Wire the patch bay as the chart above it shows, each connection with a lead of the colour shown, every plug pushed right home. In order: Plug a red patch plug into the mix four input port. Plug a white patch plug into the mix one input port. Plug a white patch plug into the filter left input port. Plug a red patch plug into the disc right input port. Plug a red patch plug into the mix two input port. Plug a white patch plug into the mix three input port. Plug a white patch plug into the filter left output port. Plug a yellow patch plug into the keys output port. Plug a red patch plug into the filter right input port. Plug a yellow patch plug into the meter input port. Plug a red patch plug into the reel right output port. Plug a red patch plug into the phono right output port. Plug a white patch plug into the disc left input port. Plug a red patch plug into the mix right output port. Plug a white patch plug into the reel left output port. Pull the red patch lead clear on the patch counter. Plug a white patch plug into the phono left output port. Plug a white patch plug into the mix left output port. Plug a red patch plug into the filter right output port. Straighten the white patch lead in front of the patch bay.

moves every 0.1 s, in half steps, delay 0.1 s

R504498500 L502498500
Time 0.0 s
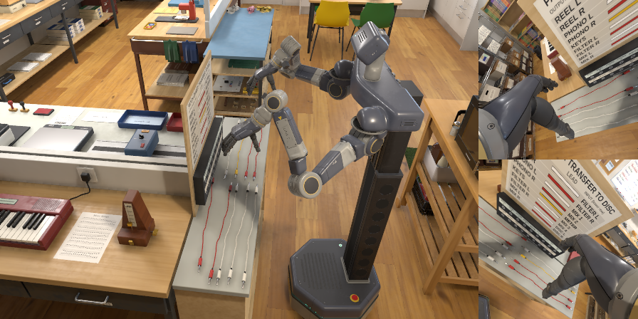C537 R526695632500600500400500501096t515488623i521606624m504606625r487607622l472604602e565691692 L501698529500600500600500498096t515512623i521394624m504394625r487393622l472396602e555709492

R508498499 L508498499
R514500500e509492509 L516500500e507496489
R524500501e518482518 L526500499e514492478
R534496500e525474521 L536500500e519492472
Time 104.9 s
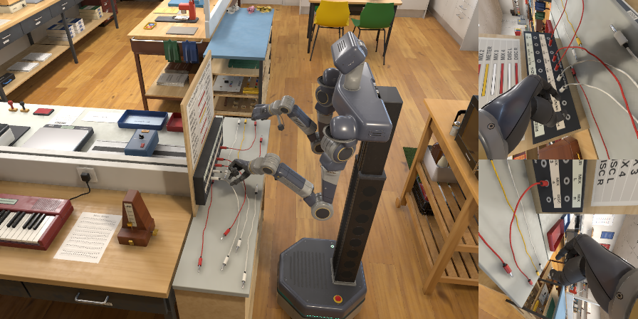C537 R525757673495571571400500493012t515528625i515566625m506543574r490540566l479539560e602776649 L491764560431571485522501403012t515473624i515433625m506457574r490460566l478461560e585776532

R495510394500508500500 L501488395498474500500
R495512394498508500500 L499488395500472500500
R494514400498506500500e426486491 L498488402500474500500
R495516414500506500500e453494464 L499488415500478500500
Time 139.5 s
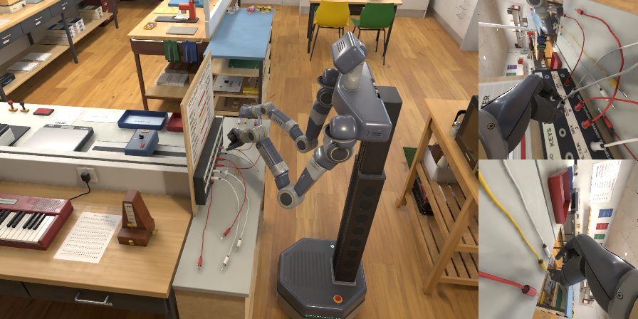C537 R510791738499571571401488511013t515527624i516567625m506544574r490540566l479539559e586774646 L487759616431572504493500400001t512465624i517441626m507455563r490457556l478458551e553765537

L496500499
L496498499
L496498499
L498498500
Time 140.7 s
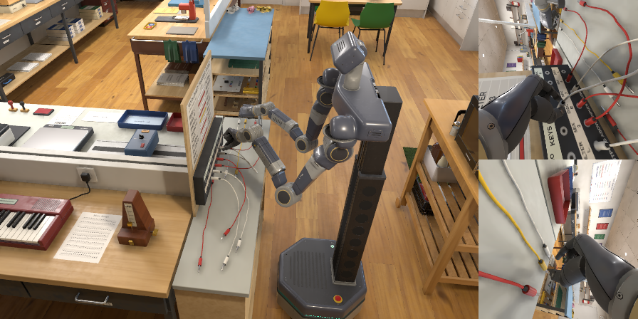C537 R510791738499571571401488511013t515527624i516567625m506544574r490540566l479539559e586774646 L482759617431572504494500400001t513465624i517441626m507455563r490457556l478458551e550764538

L503498496t503487495i501513495
hold
Lt504487496
hold
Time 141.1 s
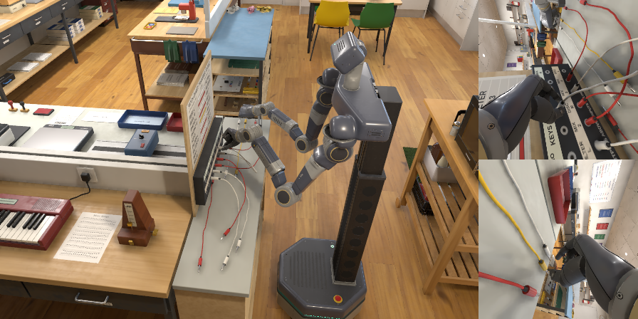C537 R509791738500571571401488511013t515527624i516567625m506544574r490540566l479539559e586774646 L481759617430572504495500400001t512464624i516442626m507455563r490457556l478458551e550764538

hold
hold
R504508501i500501500 Lt504485495i502514495
R504520503t500505499i500496499m500500499r500500499l500500499 Lt504488496i502511496
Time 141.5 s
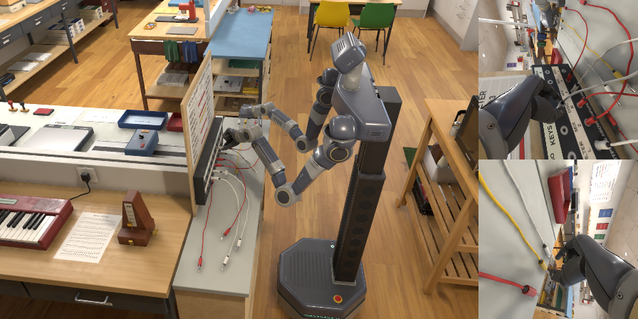C537 R509791738499571571401488511013t515527624i516567625m506544574r490540566l479539559e586774646 L482759617430572504495500400001t512464624i516442626m507455563r490457556l478458551e550764538

R504526503502502502500t500502500i500498500m499500500r500500501l500499500 L504498498t501496499i500504499
R504528501t500503500i500497500m499500500r499500500 Lt500501500i500499500
R502524500t501509498i501491498m500500498r500500498l500500498 L504498500500502500500t500502500i500498500
R502520498t500501500i500499500m500500501r499500500l500501500 L504498500500504500500t501503500i500497500
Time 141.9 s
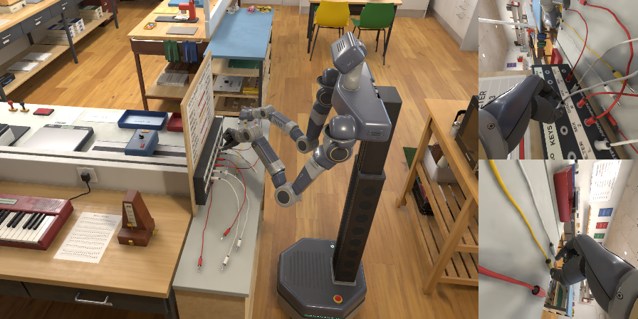C537 R510796739500570571401488512009t515530624i516565625m506544574r490540566l479539559e588774645 L482759617430572504495500400002t512465624i516440626m507455563r490457556l478458551e550764538

R502512498t500505499i500495499m500500499r500500499l500501499 L504498498500508500500t500504500i499496500
R502508498t500494502i499505502m500500502r500500501l500500501 L504500498500510502500t500503500m500500502r500501501l500501501
Rt501493502r500500501 L504500498500508502500t502502500r500501502
R502506500t501492502i499504501m500500501 L504502500500508500500m500501507r500502506l501502505
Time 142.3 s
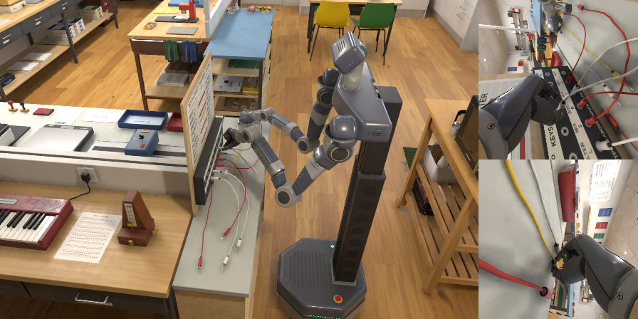C537 R510799739499570571402487512003t514534623i516561625m506543573r490540565l478540558e588774645 L482758617430571507489500401008t512469624i515436626m507455563r490457556l478459551e550763537

Rt502492502i499501500 Lt502501500m500501504r500501504l501501504
Rt503492502 Lm500502505r500502504
Rt504492502 Lt501500500m499501504r500502503l500500502
Rt503502501i501494500 Lr500501503
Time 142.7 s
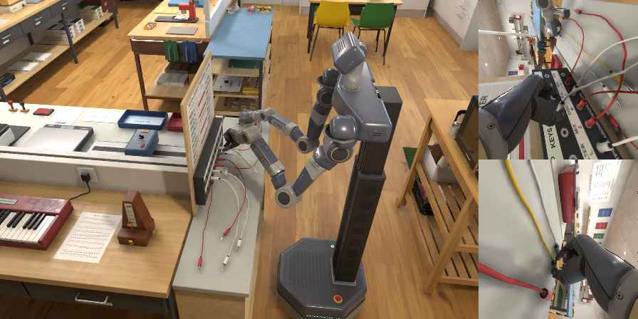C537 R509799739499570572401487511007t512532624i515565626m506544574r490540566l478539559e588774645 L482759617431571510486500401009t514470624i515435626m507457569r490459561l479460555e550764536

Rt503503501 Ll500500502
Rt503504501i501493500 Lm500499502r500500502l500500502
R504504501t503505500i501494500 Lr500500502
Rt503504499i500495499 L502500500m500499502r500499501l500500501
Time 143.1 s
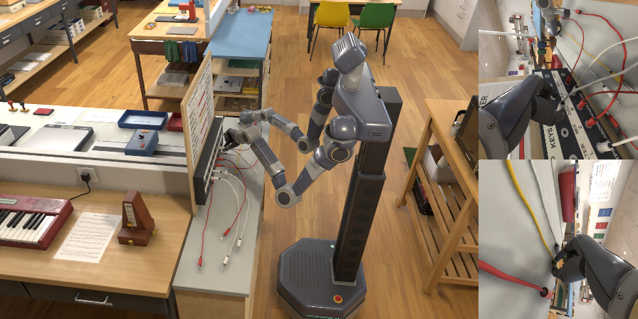C537 R510799739500570572401487512003t512534625i516560626m506543574r490540566l478539559e588774645 L483759617431571510486500401009t515470624i515435626m506457572r491461564l478460558e550763536

Rt504510496i502489495m500500498r500501498l501500499 Lr500499501l501501501
Rt504517494i503483493m500500497r500500497l501500497
R502504500t504519493i503482492m500500497
Rm500500497r500500497l501500497
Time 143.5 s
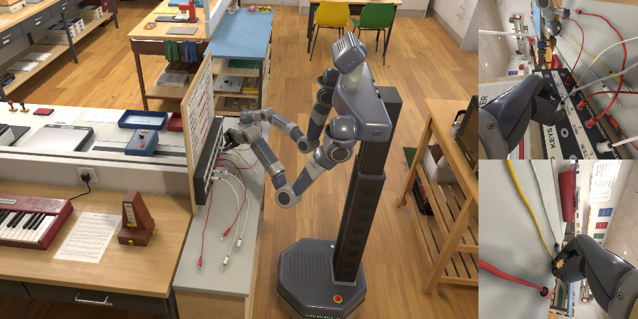C537 R510799739500570571401487512001t512535624i516558625m506544573r490540564l479539558e588774645 L483759617431571510486500401009t515470624i515435626m506456574r491460566l479461559e550764536

Rt505518494m500500497r500500497
Ri503483493m500500497l500500498
Rm500500497r500500497l500500498
hold
Rm500500497r500501497l500501498
hold
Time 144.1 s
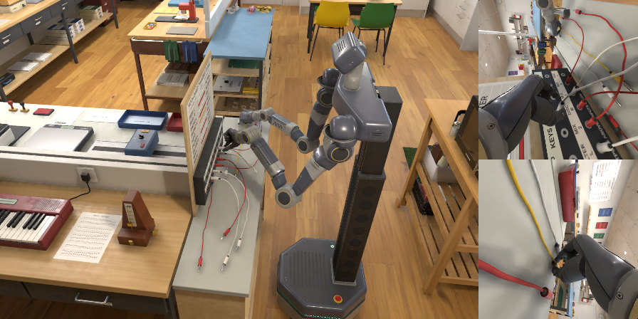C537 R510799739500570571402487512001t512535624i516557625m506544567r490540559l479540553e588774645 L483759617431571510486500401009t515470624i515435626m506456574r491460566l479461559e550764536

Rm500500497l500501498 Lt501496501i501507500
L500498500
Rm500501498r500501499l500501499 Lt500495500i501507499
Lt500496500i501506500
Lt501487496i502513496m500500499r499500499l500499499
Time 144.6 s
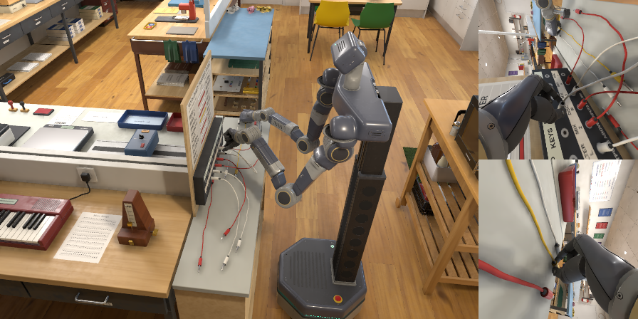C537 R510799739500570571402487512001t512535624i516557625m506544564r490541557l478541551e588774645 L483759617431571510486500401003t515467625i516441626m506456574r491460566l479461559e550763536

Rm500500499r500502499 L500500498t502476490i504524489m500500497r500500497l500500498
L498500498t504467484i506532482r500500497l500500497
L498498498m500500497r500500497l501500497
L496498500t504468485i506532483m500500497r500500497
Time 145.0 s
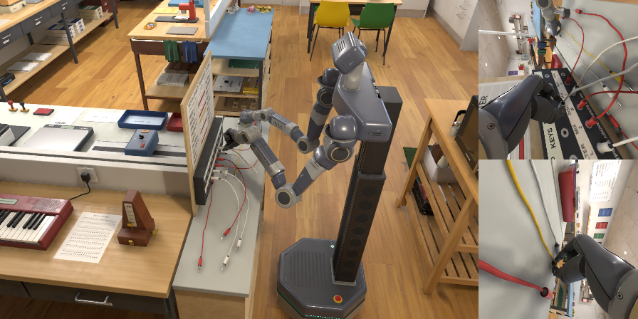C537 R510799739500570571402487512001t512535624i516558625m506545563r490543556l478541551e588774645 L482759617431571510486500401000t515465624i517443626m506456572r490460564l479461557e550763536

L494500499m500500497r500500497l501499498
L490500499m500500497r500500497l500500498
L484498498
L480498499m500500497r500499497l500500498
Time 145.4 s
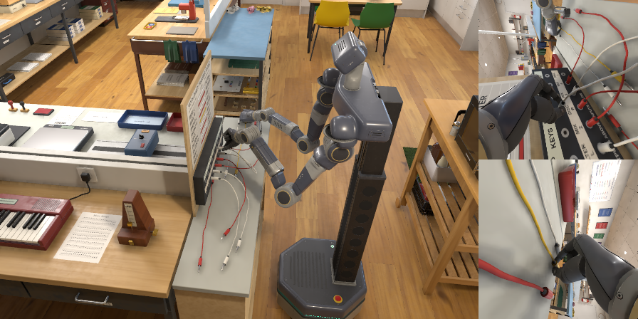C537 R510799739499570571402487512001t512535624i516558625m506545563r490543556l478541551e588774645 L482759617431571510486500401000t515465624i516443626m506456568r491460560l479460554e549763537

Rt506519493 L480500499
L476500499m500500497l500499498
L471502498m500500497r499499499
L473502497500498504500
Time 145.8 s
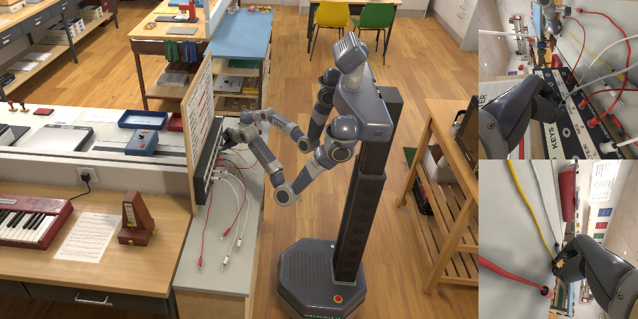C537 R510799739499570571402487512001t512536624i516558625m506545563r490543556l478541551e588774645 L480758618431572510485500401000t517465624i516444626m506456565r491459558l479460552e547762537

L479500497
Lt501483494i503517493
Lt499500500i500500501m500500501r501500500
L488502498t500502500i500499500
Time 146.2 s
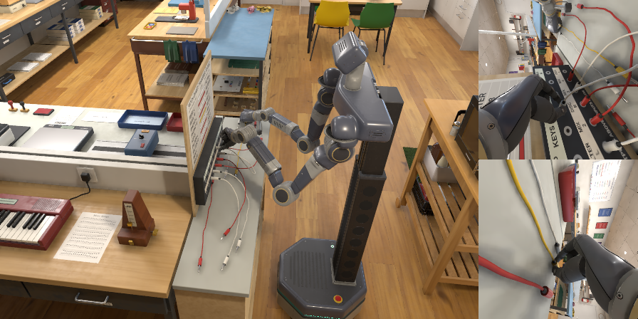C537 R510799739499570571402487512001t512536624i516558625m506545563r490543556l478541551e588774645 L478758618430571510485500401000t518465624i516444626m506456563r490459557l479460552e547761537

L494504497t499503500i500498500
Lt500504500i500498499
L504500498t499507500i499493499m500500502r499501502l500501502
Lt498505500i499493499r499500504
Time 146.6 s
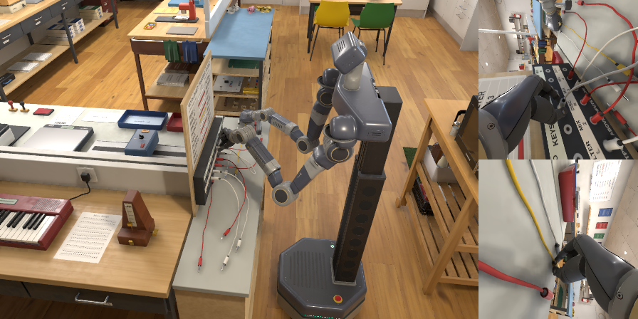C537 R510799739500570571401487512001t512536624i516558625m506545562r490543556l478541551e588774645 L476759618430571510486500401005t517468624i516439626m506456564r491459557l479460552e547761537

Lm500501507r499501503l500501505
Li500498500m500500505r500499504l500500503
R502494498500498498500 L518500498t499500500i500501500m500500504r500500504l500500502
R501482494499496494500 L544500495m500500502l500500502
